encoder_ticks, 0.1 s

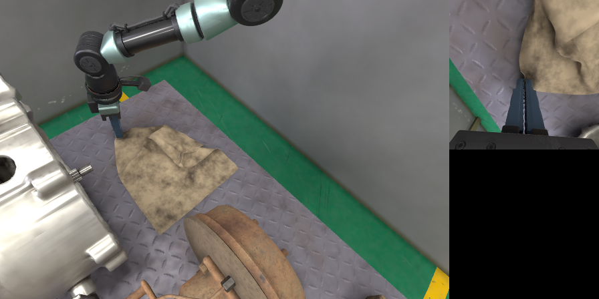R joints 19 26 -33 44 15 -66 -12, 473 -18 13, 0 1 -100, -28 96 1, 2. Torso joints 802. Camera 283 386 600, -13 -53 -84, -99 0 15
2269,2339,1671,2548,2222,1295,1916,2,802

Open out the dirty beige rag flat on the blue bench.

2281,2323,1665,2584,2211,1282,1899,0,802
